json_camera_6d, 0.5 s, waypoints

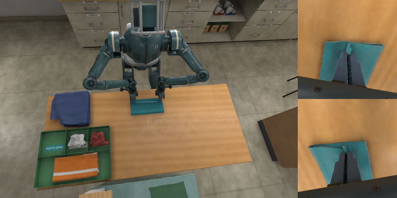R -136 28 1382, -3 73 69, -14 -68 72, 3. L 94 15 1407, -2 72 69, 14 69 -71, 4. Base. Camera 1323, 8 -38 -92
{"right": {"position": [-0.136, 0.028, 1.382], "rotation": [-0.990, 0.075, -0.119, -0.138, -0.681, 0.719], "gripper": 0.003}, "left": {"position": [0.094, 0.015, 1.407], "rotation": [0.990, -0.081, 0.116, 0.140, 0.686, -0.714], "gripper": 0.004}, "base": [0.000, 0.000, 0.000]}

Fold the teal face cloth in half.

{"right": {"position": [-0.136, 0.027, 1.381], "rotation": [-0.990, 0.074, -0.119, -0.138, -0.682, 0.718], "gripper": 0.044}, "left": {"position": [0.094, 0.014, 1.407], "rotation": [0.990, -0.081, 0.115, 0.139, 0.684, -0.716], "gripper": 0.044}, "base": [0.000, 0.000, 0.001]}
